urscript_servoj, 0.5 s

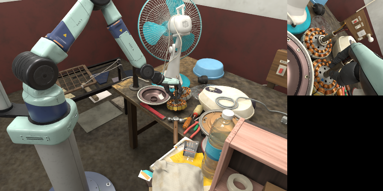R joints -55 56 -28 105 10 -27 2, 559 280 78, 37 -14 -92, 82 51 25, 3, tips 14 37 124, 22 56 126, 3 55 127, -13 47 122, -27 49 110. Camera 455 -632 703, -6 82 -57, 100 7 -1
servoj([-0.9571, 0.9850, -0.4862, 1.8404, 0.1789, -0.4672, 0.0322])
rq_move(247)
set_thumb([0.014, 0.037, 0.124])
set_index([0.022, 0.056, 0.126])
set_middle([0.003, 0.055, 0.127])
set_ring([-0.013, 0.047, 0.122])
set_little([-0.027, 0.049, 0.110])

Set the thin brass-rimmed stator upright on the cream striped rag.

servoj([-0.7263, 1.0074, -0.3505, 1.9400, -0.1085, -0.9260, 0.1761])
rq_move(255)
set_thumb([0.018, 0.066, 0.111])
set_index([0.019, 0.034, 0.118])
set_middle([0.005, 0.043, 0.122])
